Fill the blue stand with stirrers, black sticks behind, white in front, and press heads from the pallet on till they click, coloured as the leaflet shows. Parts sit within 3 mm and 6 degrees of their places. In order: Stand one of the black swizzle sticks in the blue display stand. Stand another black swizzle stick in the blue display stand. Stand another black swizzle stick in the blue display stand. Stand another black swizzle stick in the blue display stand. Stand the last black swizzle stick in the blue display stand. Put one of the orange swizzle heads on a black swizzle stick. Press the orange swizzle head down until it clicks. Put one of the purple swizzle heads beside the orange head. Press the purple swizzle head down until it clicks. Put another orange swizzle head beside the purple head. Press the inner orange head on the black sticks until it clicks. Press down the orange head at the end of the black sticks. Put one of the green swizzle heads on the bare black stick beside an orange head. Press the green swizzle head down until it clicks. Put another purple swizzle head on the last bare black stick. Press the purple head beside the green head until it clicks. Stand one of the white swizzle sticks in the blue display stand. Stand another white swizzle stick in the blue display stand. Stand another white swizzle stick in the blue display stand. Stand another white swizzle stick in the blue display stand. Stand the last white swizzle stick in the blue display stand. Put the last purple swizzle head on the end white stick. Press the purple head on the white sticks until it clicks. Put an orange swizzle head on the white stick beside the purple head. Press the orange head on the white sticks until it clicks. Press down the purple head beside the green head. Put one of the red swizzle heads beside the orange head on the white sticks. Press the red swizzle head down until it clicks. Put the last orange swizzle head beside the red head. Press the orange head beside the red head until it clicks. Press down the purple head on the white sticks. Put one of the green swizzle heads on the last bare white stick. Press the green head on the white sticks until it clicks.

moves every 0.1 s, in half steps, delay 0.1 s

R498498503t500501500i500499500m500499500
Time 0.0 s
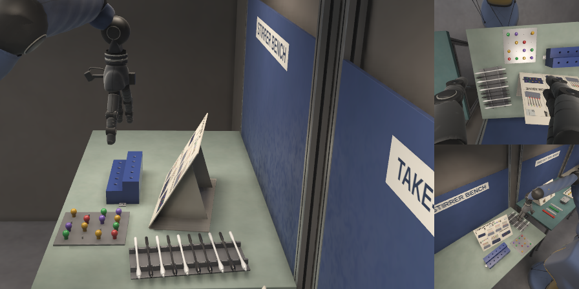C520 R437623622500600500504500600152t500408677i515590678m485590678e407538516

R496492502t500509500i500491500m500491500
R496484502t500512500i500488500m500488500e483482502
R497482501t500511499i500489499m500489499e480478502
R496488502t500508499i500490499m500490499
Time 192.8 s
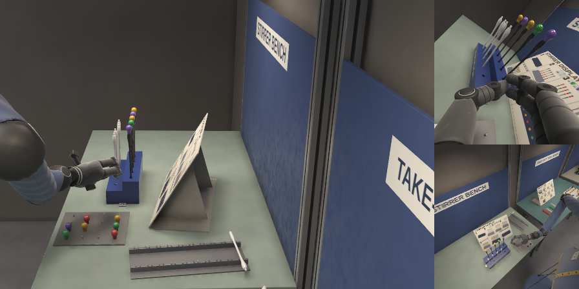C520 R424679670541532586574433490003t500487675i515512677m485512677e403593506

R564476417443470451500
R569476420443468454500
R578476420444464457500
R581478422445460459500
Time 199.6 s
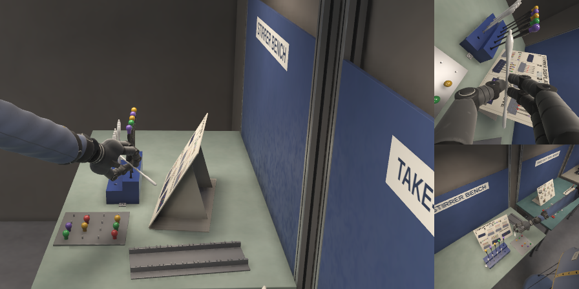C520 R435663655538543582562422512000t500488676i515511678m485511678e391573489

R428504578558526547500
R433508581559524550500
R441510584558520552500
R450512587560516553500e523616573
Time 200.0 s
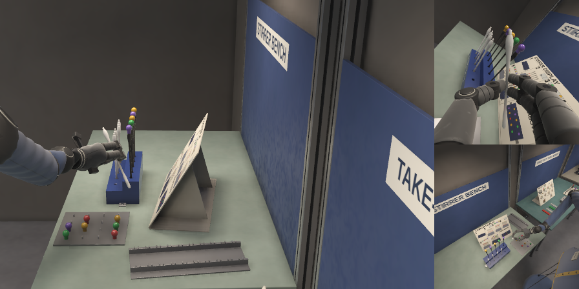C520 R423663671541522589584453473000t500488676i515511678m485511678e397593500

R458514594559512550500e520620583
R471518599550508542500e517614591
R483520598538504534500e516600590
R497520581525502521500e513574574
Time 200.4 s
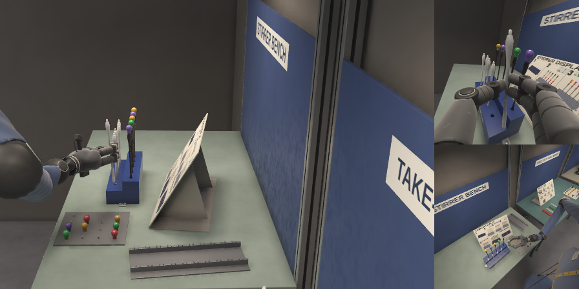C520 R417666691542503591591494459000t500488676i515511678m485511678e402615519

R506516559513502510500
R505506531
hold
R497498501
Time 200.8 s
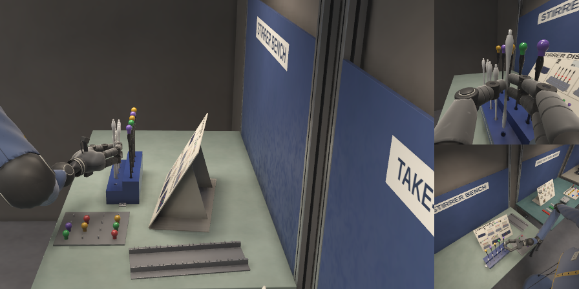C520 R419668699542500591591500458000t500488676i515511678m485511678e403622526

hold
hold
hold
R496512502
R496524502
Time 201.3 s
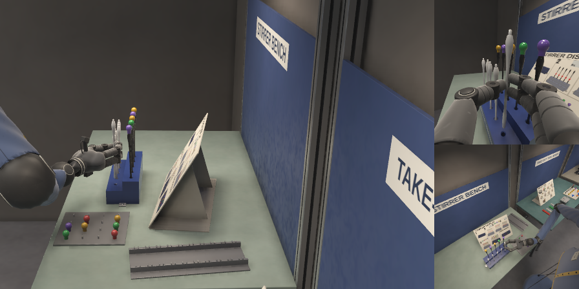C520 R419669699542500591591500458000t500488676i515511678m485511678e403623526

R497528501
R497524501
R497526501
R497532501e500508507
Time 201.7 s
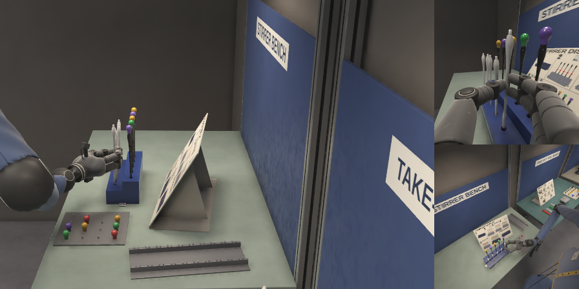C520 R418675699542500591591500458000t500488676i515511678m485511678e401626528

R497536501
R499538502
R496530502497500501500
R496520500
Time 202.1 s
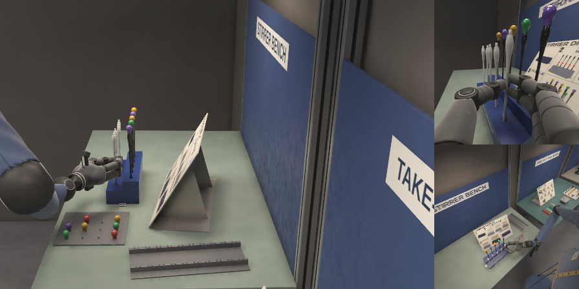C520 R419683699542500591591500458000t500488676i515511678m485511678e401629530

R496508500
R497502501
hold
hold
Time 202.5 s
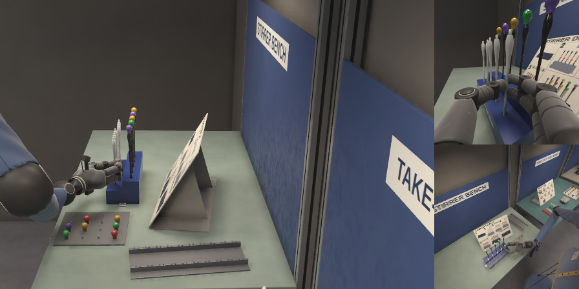C520 R419685699542501591591500458000t500488676i515511678m485511678e401629530

Rt500508497i500493498m500493498
Rt500501500i500499500m500499500
Rt500499500i500501500m500501500
Rt500497499i500502499m500503499
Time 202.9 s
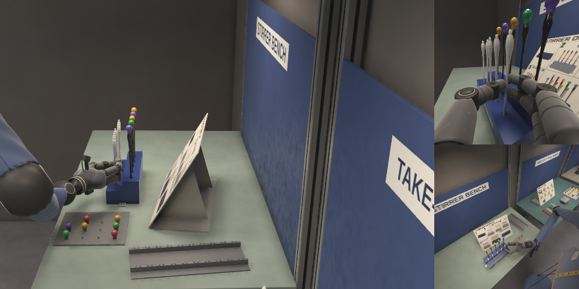C520 R419685699542501591591500458002t500487677i515512678m485512678e401629530

Rt500497499i500504499m500504499
Rt500495500i500505500m500505500
hold
hold
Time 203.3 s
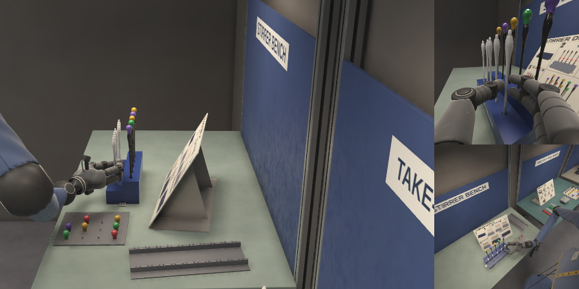C520 R419685699542501591591500458011t500483676i515516678m485516678e401629530

R492498491
R484498472497500498500i500501500
R475496451485500494500e496460454
R470490436467498486500e503430435
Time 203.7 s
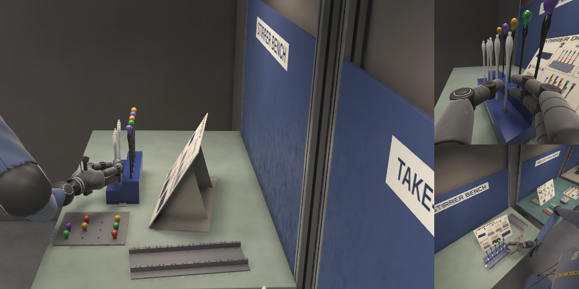C520 R417685695542503591591498458014t500481676i515518678m485517678e399626525

R468484427449494480500t500497500i500503500m500504500e506402421
R463482419437488478500e503384414
R464478415432484477500t500497500m500503500e500374415
R464476410430478478500
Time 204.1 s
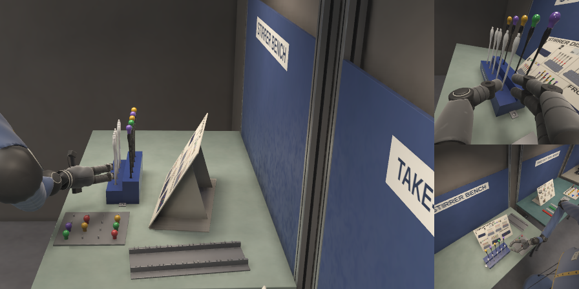C520 R410683679540530586590471468020t500478676i515520678m485521678e400605509

R465480413430474481500
R466482414432470482500
R470486420437468485500
R476492429441466490500
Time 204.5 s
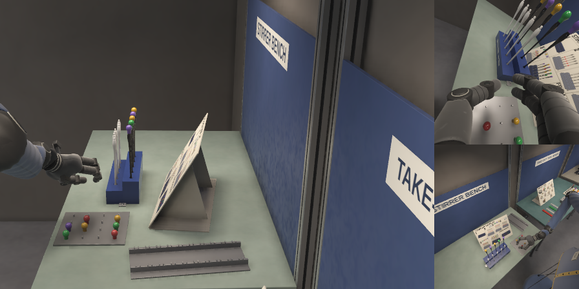C520 R403680660533563570587450503021t500477676i515521678m485521678e398583497

R480500438446466494500e531428506
R485506445447466495500
R484514452448464498500
R486520455447462500500
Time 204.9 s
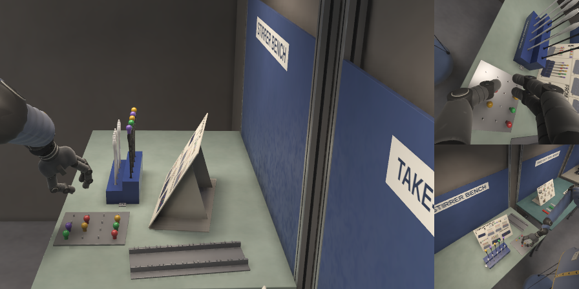C520 R398681647523583551578453541021t500477676i515521678m485521678e405573501

R488530461447460504500
R492536466446456506500
R494544474447456509500
R495548481450458511500
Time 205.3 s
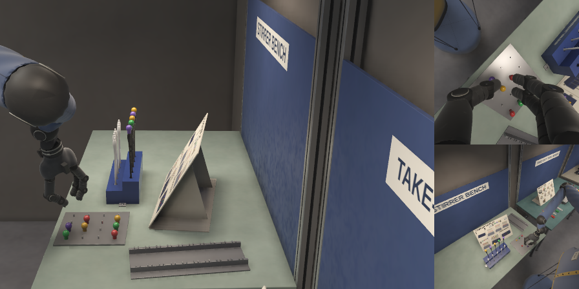C520 R395689638510596524561475575021t500477676i515521678m485521678e424570523

R494548487460466509500
R495544493470476508500
R495530497483488506500
R497510501492496502500
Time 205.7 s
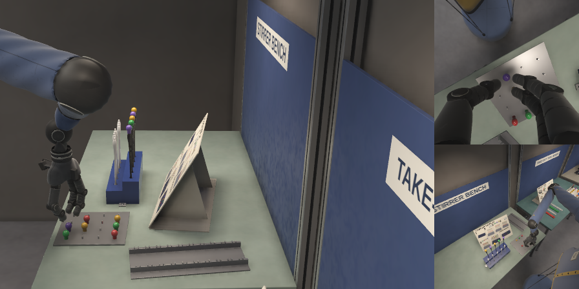C520 R394699634500600502544498590021t500477676i515521678m485521678e434573542

hold
hold
hold
hold
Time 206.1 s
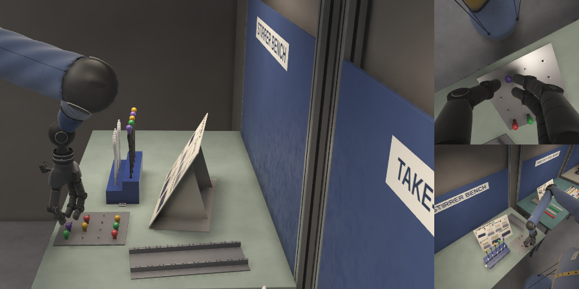C520 R394700634500600500543500590021t500477676i515521678m485521678e435573544

R498498503
hold
R496498502
hold
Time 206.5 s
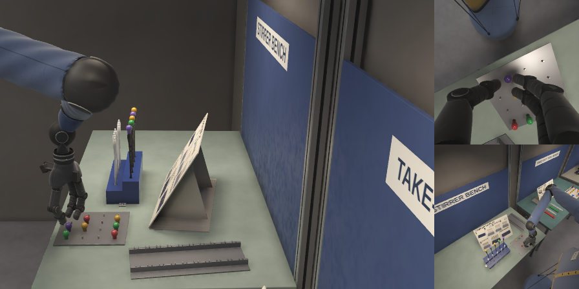C520 R394700634500600500543500590021t500477676i515521678m485521678e435573544

hold
R496514502
R496528502
R497530501
R497522501
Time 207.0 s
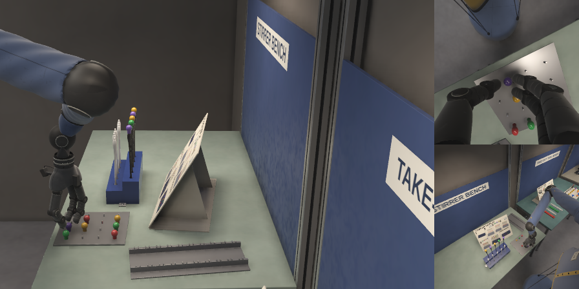C520 R394705634500600500543500590021t500477676i515521678m485521678e435577545

R497514501
Rt500504500i500496500m500496500
R497500501t500505500i500495500m500495500
Ri500495500m500495500
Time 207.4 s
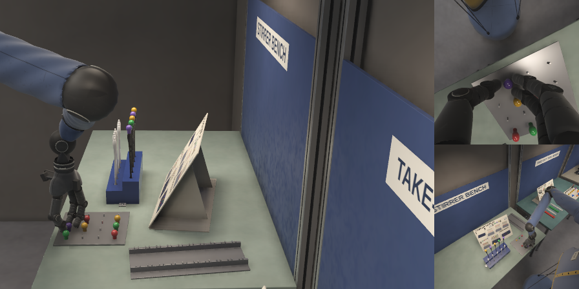C520 R394707634500600500543500590016t500480676i515518678m485519678e434578545

Rt500505500i500495500m500495500
Rt500505500i500495500m500495500
Rt500499500i500499500m500495500
Rt500502499i500498499m500499499
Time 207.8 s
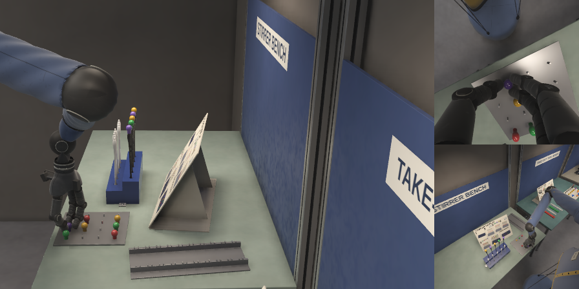C520 R394707634500600500543500590009t500483677i515515679m485514679e434578544

Rt500504499i500497499m500499499
Rt500505498i500498499
R496494502i500497499
R496488502m500498499
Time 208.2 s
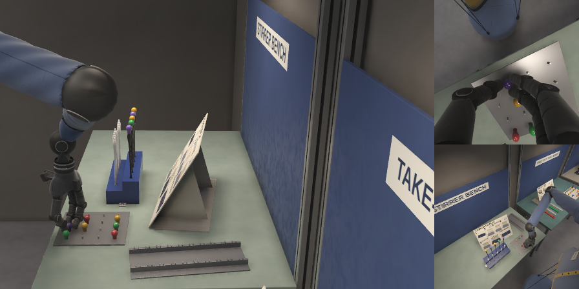C520 R394707634500600500543500590009t500484676i515515678m485515678e434578544

R497472501t500503499
R498452503
R502426520500496500500e511454509
R505408540500492500500e523438532
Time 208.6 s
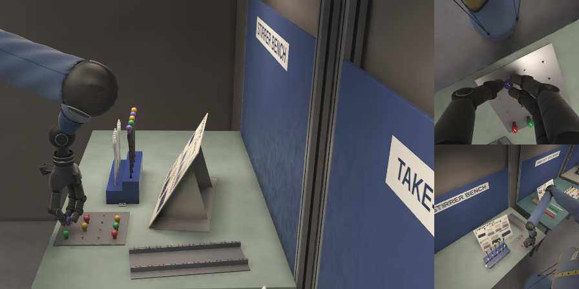C520 R395697636500600501542500591009t500484676i515515678m485514678e436573545

R508400567498486499500
R510400587498482499500
R512404604497480501500
R512412608499482502500e531436603
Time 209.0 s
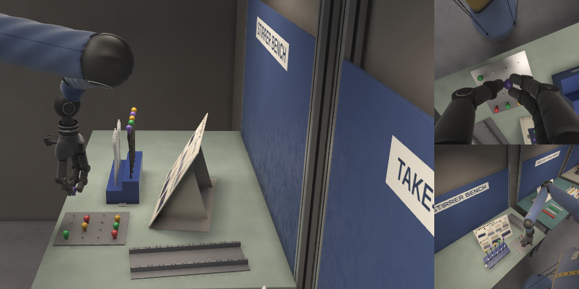C520 R397677652500600500531500595009t500484676i515515678m485514678e444560562

R511418614500482500500
R510424616500482500500
R510428619500482500500
R510432619500482500500
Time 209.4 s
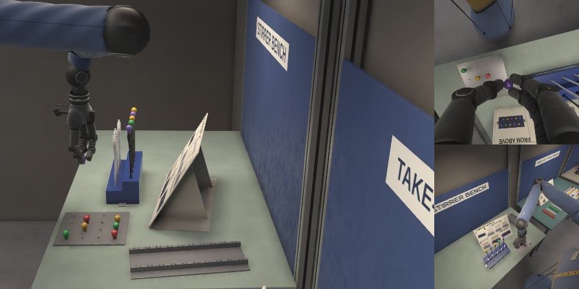C520 R400661676500600500519500598009t500484676i515515678m485514678e448548586

R511436622500482500500e504450601
R514440625500482500500
R517446627500482500500
R520452627500482500500e490464598
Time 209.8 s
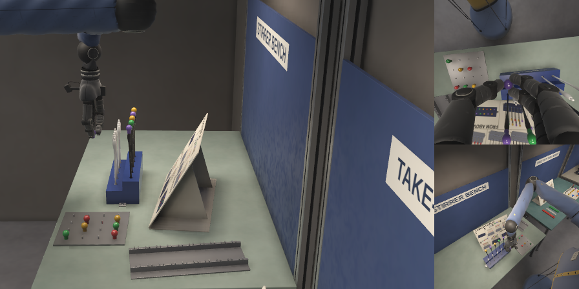C520 R404649702500600499505501600009t500484676i515515678m485514678e448538610

R522458623501482498500e480420599
R524464620503484499500e463380608
R528474620503488499500e456390609
R536482627503492499500e461442604
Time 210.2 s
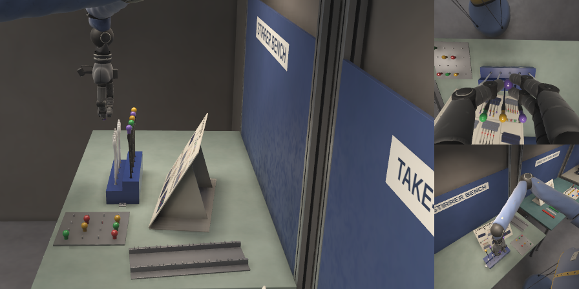C520 R410642728500600499494501600009t500484676i515515678m485514678e442518634

R539502617e472496590
R540520603503498499500
R529532579
R516534553
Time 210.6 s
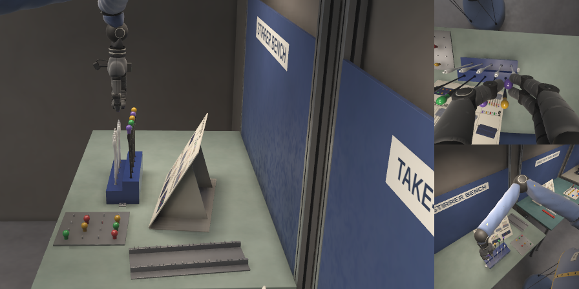C520 R418645749499600499492501600009t500484676i515515678m485514678e436519651

R506524526
hold
R497500501
hold
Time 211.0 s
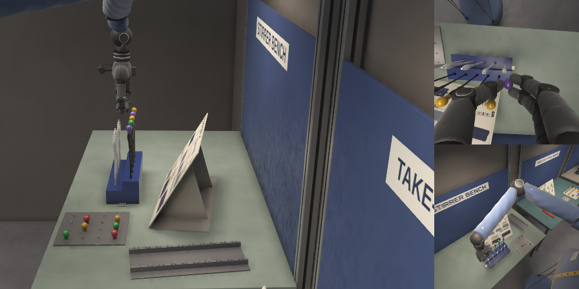C520 R419648753500600500492500600009t500484676i515515678m485514678e436522654

hold
hold
hold
R496500500
hold
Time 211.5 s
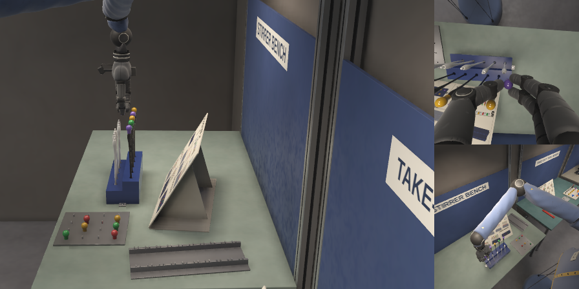C520 R419648753500600500492500600009t500484676i515515678m485514678e436522654

R497498498
hold
hold
R483504493
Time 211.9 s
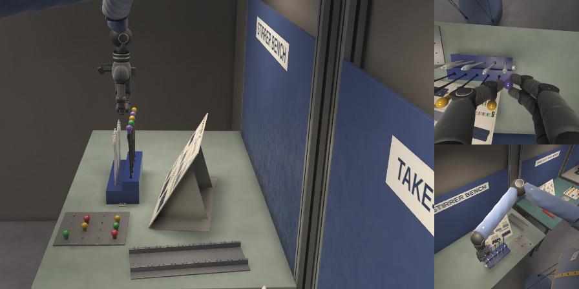C520 R419648753500600500492500600009t500484676i515515678m485514678e436522653

R474512485
R477514484
R488510493
R496508500
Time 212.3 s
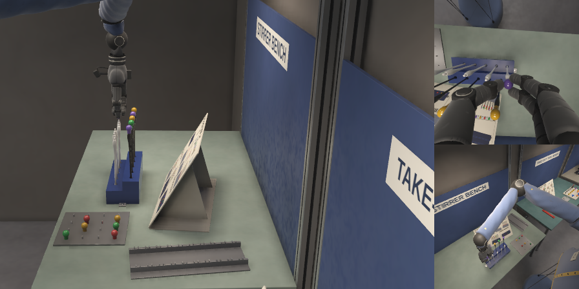C520 R416651750500600501492499600009t500484676i515515678m485514678e437524652

R499510502
R501510503
R501508503e498506508
Ri500496498m500499500e498498503
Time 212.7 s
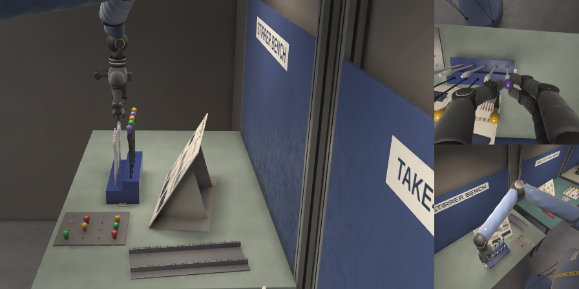C520 R416653750500600500492500600008t500484676i515515678m485514677e437525653

hold
R497498501
R498494503
R497494510
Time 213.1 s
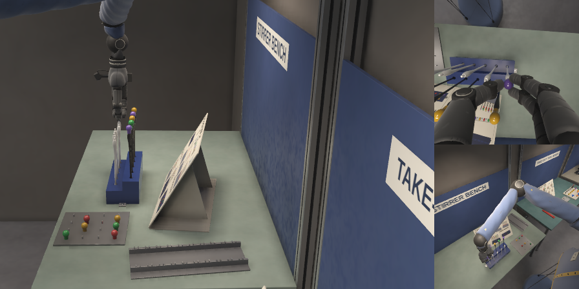C520 R416653750500600500492500600008t500484676i515514678m485514678e437524653

R495496513
hold
hold
R497496501
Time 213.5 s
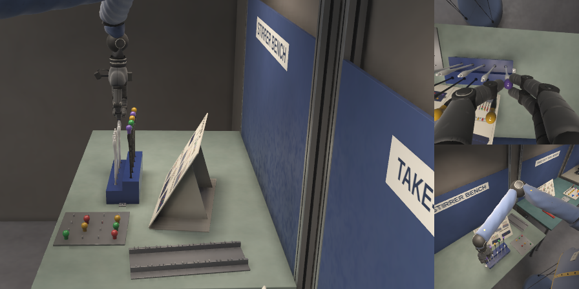C520 R416653752500600500492500600008t500484676i515514678m485514678e436524654

hold
hold
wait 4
R496500500t500506498i500495498m500497499
R496502500t500509497i500492498m500494498
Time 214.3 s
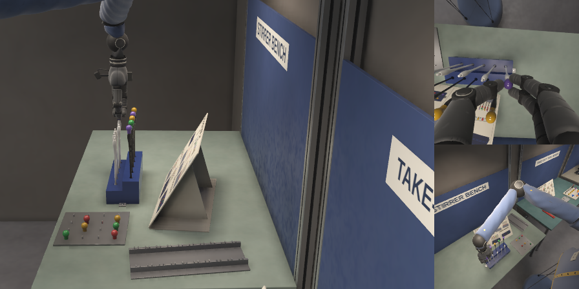C520 R416653752500600500492500600008t500484676i515514678m485514678e436524654

R497502494t500510496i500492497
R498500487t500507497i500494498m500495498
Rt500502499i500498499m500499499
Rt500499500i500501500m500502500
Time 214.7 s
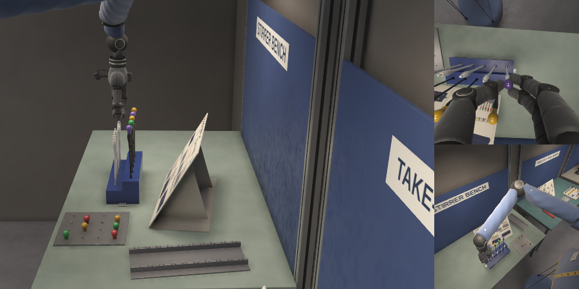C520 R416653750500600500492500600007t500485676i515514678m485513678e437524653

Rt500497500i500502500m500503500
Rt500497500i500503500m500504500
hold
R497496501
